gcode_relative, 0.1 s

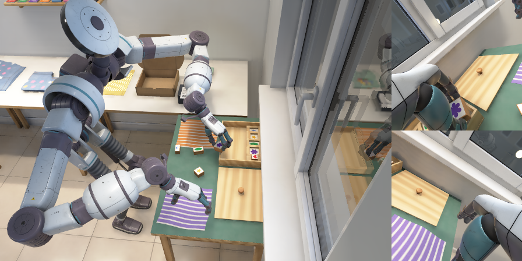R 603 -380 159, 0 0 -100, 100 0 0, 119, tips 21 -13 152, 30 130 154, 6 130 155. L 650 2 114, 20 -9 -98, -89 40 -21, 41, tips 22 -27 153, 30 -89 155, 6 -89 155. Camera 837 -1026 1270, -20 68 -71, 97 23 -5

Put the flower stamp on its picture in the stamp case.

T2 G91 G1 X12.6 Y8.9 Z-0.5 A-0.2 B-1.0 C3.5 S26.9
